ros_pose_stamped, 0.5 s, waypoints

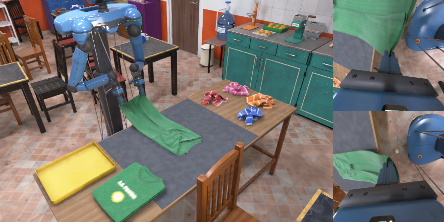R 259 -115 951, 31 0 -95, -95 0 -31, 3. L 263 93 951, 32 0 -95, -95 0 -32, 5. Base. Camera 1691 -1020 1981, -60 58 -56, 71 70 -3
right_pose: {position: {x: 0.2593, y: -0.1153, z: 0.9511}, orientation: {x: -0.697, y: 0.699, z: -0.112, w: 0.112}}
right_gripper: {position: 0.0029}
left_pose: {position: {x: 0.2635, y: 0.0933, z: 0.9512}, orientation: {x: -0.697, y: 0.698, z: -0.115, w: 0.116}}
left_gripper: {position: 0.0052}
base: {forward: 0.0000, left: 0.0000, turn_left: 0.000}

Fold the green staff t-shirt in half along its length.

right_pose: {position: {x: 0.2840, y: -0.1143, z: 0.9826}, orientation: {x: -0.694, y: 0.695, z: -0.134, w: 0.134}}
right_gripper: {position: 0.0000}
left_pose: {position: {x: 0.2895, y: 0.0923, z: 0.9829}, orientation: {x: -0.693, y: 0.695, z: -0.135, w: 0.135}}
left_gripper: {position: 0.0068}
base: {forward: 0.0000, left: 0.0000, turn_left: 0.001}
